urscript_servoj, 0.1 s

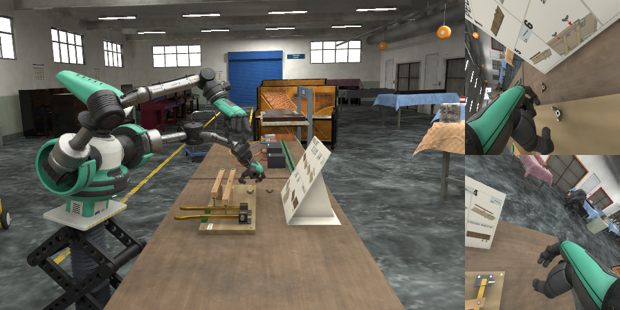R joints 145 13 -112 63 101 -82 58, 628 -63 1180, -1 0 -100, 97 -24 -1, 31, tips 15 24 125, 24 69 125, 7 70 125, -10 40 66, -22 39 60. L joints 112 53 -104 91 57 -106 69, 542 390 916, -41 33 -85, -69 -72 6, 31, tips 15 -15 108, 16 -79 109, 6 -44 74, -10 -41 64, -21 -39 59. Torso joints 186. Base. Camera 1030 -1336 1376, -31 93 -18, 95 31 -2
servoj([2.5332, 0.2333, -1.9552, 1.0929, 1.7578, -1.4328, 1.0137]) # right
rq_move(174) # right
set_thumb([0.015, 0.024, 0.125]) # right
set_index([0.024, 0.069, 0.125]) # right
set_middle([0.007, 0.070, 0.125]) # right
set_ring([-0.010, 0.040, 0.066]) # right
set_little([-0.022, 0.039, 0.060]) # right
servoj([1.9510, 0.9179, -1.8169, 1.5923, 0.9982, -1.8567, 1.1965]) # left
rq_move(172) # left
set_thumb([0.015, -0.015, 0.108]) # left
set_index([0.016, -0.079, 0.109]) # left
set_middle([0.006, -0.044, 0.074]) # left
set_ring([-0.010, -0.041, 0.064]) # left
set_little([-0.021, -0.039, 0.059]) # left
set_torso([0.186])
set_base([0.000, 0.000, 0.0000])

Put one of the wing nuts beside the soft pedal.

rq_move(173) # right
set_ring([-0.010, 0.040, 0.065]) # right
set_little([-0.021, 0.039, 0.060]) # right
servoj([1.9465, 1.0572, -1.7514, 1.7155, 1.0156, -1.7367, 1.3390]) # left
rq_move(171) # left
set_thumb([0.015, -0.015, 0.107]) # left
set_index([0.016, -0.078, 0.108]) # left
set_ring([-0.010, -0.040, 0.065]) # left
set_base([0.000, 0.000, -0.0002])
